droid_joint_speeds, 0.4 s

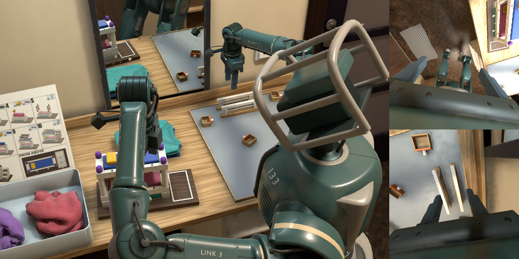R joints 81 79 -91 49 -85 81 -64, 377 -694 136, 0 0 -100, 56 -83 0, 52. L joints 111 26 -73 93 -68 115 -106, 405 95 435, 0 0 -100, 0 -100 0, 110. Torso joints 407. Base. Camera 72 797 1205, 22 -72 -65, -96 -28 -1

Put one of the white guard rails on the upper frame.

[0.04, -0.08, -0.35, -0.15, 0.25, -0.20, -0.11, 0.53, 0.00, 0.00, 0.00, 0.00, 0.00, 0.00, 0.00, 0.00, -0.002, 0.000, 0.000, 0.000]
